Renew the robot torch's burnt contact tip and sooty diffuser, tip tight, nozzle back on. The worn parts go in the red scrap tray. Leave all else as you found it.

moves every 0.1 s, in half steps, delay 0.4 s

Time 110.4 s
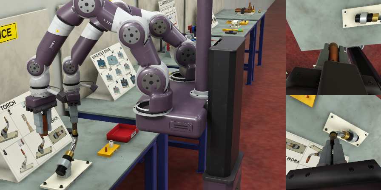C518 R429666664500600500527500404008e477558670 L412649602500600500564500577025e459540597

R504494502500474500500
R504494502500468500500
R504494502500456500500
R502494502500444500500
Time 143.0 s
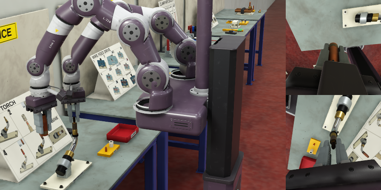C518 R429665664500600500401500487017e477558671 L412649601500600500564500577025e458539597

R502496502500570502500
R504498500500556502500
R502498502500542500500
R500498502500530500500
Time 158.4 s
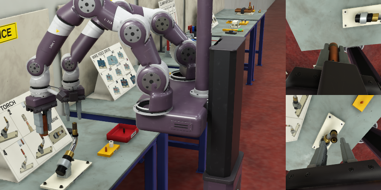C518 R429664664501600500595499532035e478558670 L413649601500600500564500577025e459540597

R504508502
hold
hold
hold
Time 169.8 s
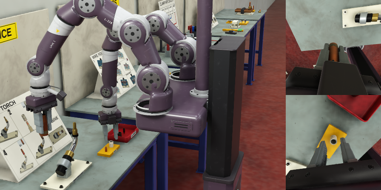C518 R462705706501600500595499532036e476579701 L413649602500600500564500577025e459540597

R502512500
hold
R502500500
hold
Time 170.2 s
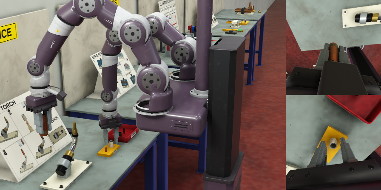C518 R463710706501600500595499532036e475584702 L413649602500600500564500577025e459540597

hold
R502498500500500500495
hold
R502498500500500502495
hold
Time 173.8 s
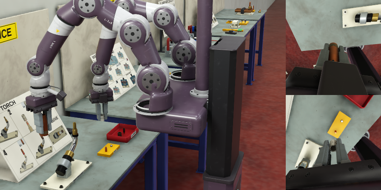C518 R453675696500600501595500532018e484555690 L413649602500600500564500577025e459540597

R453470433
R457486434
R464496442
R471502451
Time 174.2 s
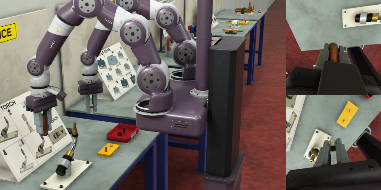C518 R443661684500600501595500532018e486549682 L413649602500600500564500577025e459540597

R476504462
R486510477
R493514489
R498516496
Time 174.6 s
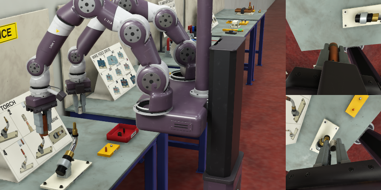C518 R433658670501600501595499532018e483551674 L412649602500600500564500577025e459540597

R502514500
R502512500
R504510500
hold
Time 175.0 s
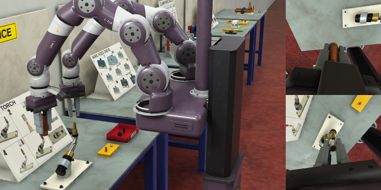C518 R429660664500600501595499532018e480555671 L412649601500600500564500577025e459540597

R502500502
hold
hold
hold
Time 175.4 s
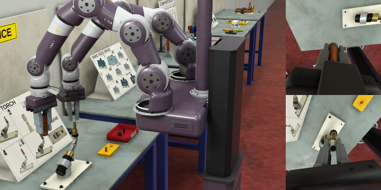C518 R429663664500600500595500532018e478557670 L412649602500600500564500577025e459540597

R504498502
hold
R504500504
R504502504
R502502502
R502504502
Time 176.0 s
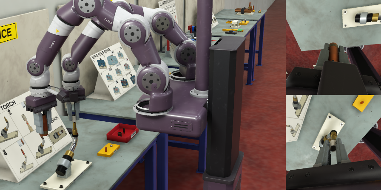C518 R429663664500600500595500532018e478557670 L412649602500600500564500577025e459540597

R502504502
R502504502
R502504502
R504504500
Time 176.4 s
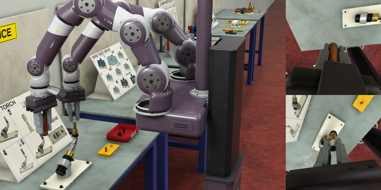C518 R429664664500600500595500532018e478557670 L413649602500600500564500577025e459540597

R504504500
hold
hold
hold
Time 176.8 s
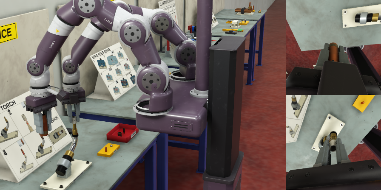C518 R429665664500600500595500532018e478558670 L412649602500600500564500577025e459540597

hold
hold
R504498502
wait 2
R504500502
R504502502
R502506502
R502508502
R502506502
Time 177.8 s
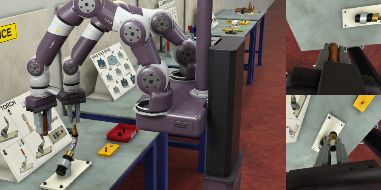C518 R429666664500600500595500532018e478559670 L412649602500600500564500577025e459540597

R504506502
R504508502
R504508502
R504508502
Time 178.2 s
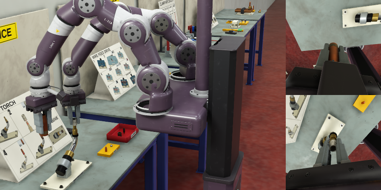C518 R429667664500600500595500532018e477560670 L412649602500600500564500577025e459540597

R504506502
R504506502
R504508502
R504506502
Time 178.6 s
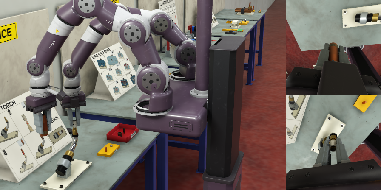C518 R429670664500600500595500532018e476561670 L412649602500600500564500577025e459540597

R504504502
R504502502
R504502502
hold
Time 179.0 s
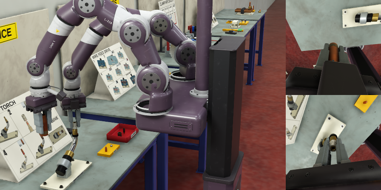C518 R429671664500600500595500532018e476562670 L412649602500600500564500577025e459540597

hold
R504500502500500500515
R504498502500500500512
hold
hold
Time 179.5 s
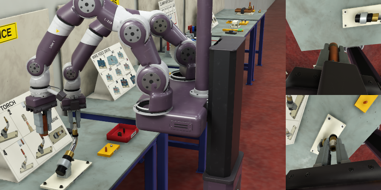C518 R429672664500600500595500532018e475563670 L413649601500600500564500577025e459540597

hold
hold
hold
hold
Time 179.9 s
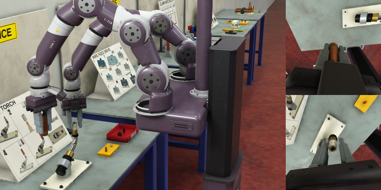C518 R429672664500600500595500532030e476563670 L413649602500600500564500577025e459540597

R502488502
R504478502
R504468502
R504460502
R509450507
R516448516
R534464537
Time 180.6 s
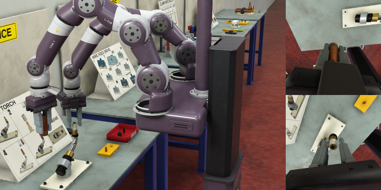C518 R429670664500600500595500532030e476561670 L412649602500600500564500577025e459540597

R548484555
R555502562
R557518562
R552536555
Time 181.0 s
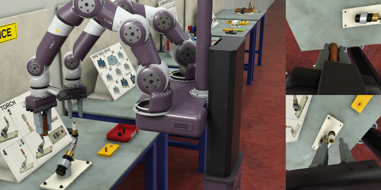C518 R431660666500600500595500532030e481554672 L412649601500600500564500577025e459540597

R545554545
R538566538
R536568532
R535568530
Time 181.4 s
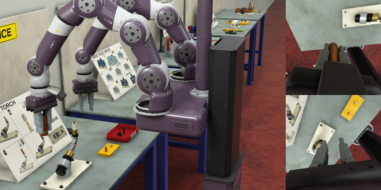C518 R442660678500600500595500532030e486548679 L413649602500600500564500577025e459540597

R535570530
R531572527
R525572524
R518568516
